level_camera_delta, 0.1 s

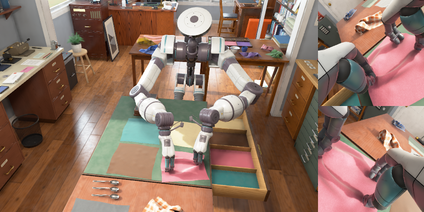R 55 1028 981, 0 100 1, 4 1 -100, 48, tips 21 24 153, 30 93 154, 6 92 154. L 216 1007 995, 0 100 1, 31 -2 95, 0, tips 22 -58 149, 29 -69 154, 6 -66 152. Base. Camera 1849, 0 55 84, 100 0 0

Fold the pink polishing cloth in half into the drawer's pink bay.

R500506500501500500467t502527494i500483497m500492498 L500501499t504475487i500523490m501508497 B500500500
